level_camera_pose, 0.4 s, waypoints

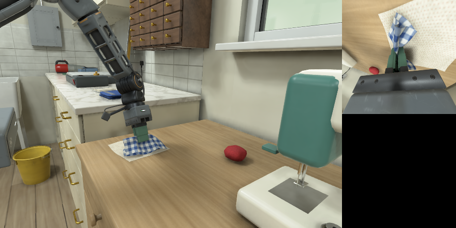R -92 255 624, 24 93 -29, -58 38 72, 3. Camera 1080, 1 26 97, 100 -2 0
R477564406524593471442538572003

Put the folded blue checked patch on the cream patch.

R470568415530589465445546570003
